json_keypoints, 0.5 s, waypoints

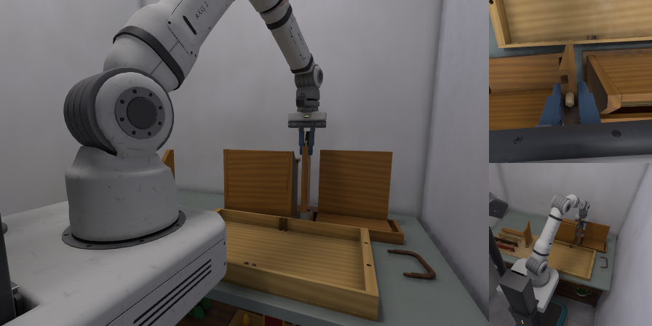R 608 -130 264, -4 -1 -100, -11 99 0, 16. Base. Camera -180 -320 343, 88 46 -15, 46 -89 -1
{"arm": {"points": [613.4, -129.2, 383.4, 610.2, -148.0, 263.6, 606.1, -112.5, 263.5]}, "base": [0.0, 0.0, 0.000]}

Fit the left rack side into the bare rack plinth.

{"arm": {"points": [655.2, -141.4, 358.3, 651.8, -152.6, 238.4, 649.5, -132.3, 238.3]}}
